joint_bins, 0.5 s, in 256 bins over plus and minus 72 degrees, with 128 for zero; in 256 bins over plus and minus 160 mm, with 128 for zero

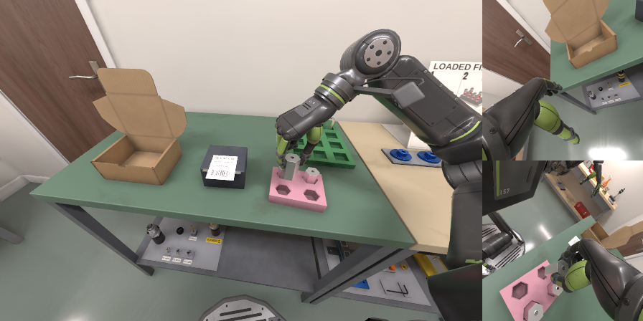R joints 93 54 -60 108 125 -90 -33, 363 -161 988, 1 0 -100, -11 99 0, 15, tips 22 26 124, 20 66 126, 6 45 63, -10 43 56, -22 41 51. L joints -16 77 73 125 95 -110 24, 280 424 1003, 0 0 -100, -100 0 0, 96, tips 15 12 123, 21 -106 124, 4 -106 125, -13 -107 122, -28 -104 102. Torso joints 255. Base. Head -8 41. Camera 104 -10 1231, 74 -10 -66, -14 -99 0

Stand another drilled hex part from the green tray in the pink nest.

120 130 126 134 124 134 124 1 128 128 129 128 128 128 128 128 128 128 128 128 128 128 128 128 128 128 128 128 128 128 255 128 128 128 128 128 128 128 128 128 128 128 128 128 128 128 129 128 128 128 128 128
